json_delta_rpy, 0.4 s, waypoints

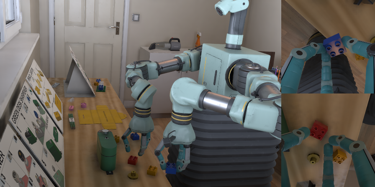R 415 142 53, 0 0 -100, -91 42 0, 27, tips 0 -44 147, 8 5 147, -9 6 147. L 349 380 125, 0 0 -100, 99 -17 0, 20, tips 0 35 147, 7 -7 146, -5 -8 148. Base. Camera 636 1161 598, -19 -94 -29, -98 18 7

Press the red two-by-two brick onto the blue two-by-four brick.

{"right": {"position": {"x": 7.0, "y": 2.7, "z": -33.9}, "rotation": {"roll": 0.0, "pitch": 0.1, "yaw": -0.4}, "thumb": {"thumb_x": 0.0, "thumb_y": -0.2, "thumb_z": 0.0}, "index": {"index_x": -0.4, "index_y": -0.2, "index_z": -0.1}, "middle": {"middle_x": 0.1, "middle_y": -0.1, "middle_z": -0.2}}, "left": {"position": {"x": 0.1, "y": 0.1, "z": -0.1}, "grip": 0.03, "thumb": {"thumb_x": 0.0, "thumb_y": -16.7, "thumb_z": -5.7}, "index": {"index_x": -8.4, "index_y": 10.8, "index_z": -6.2}, "middle": {"middle_x": 8.7, "middle_y": 11.9, "middle_z": -6.6}}}
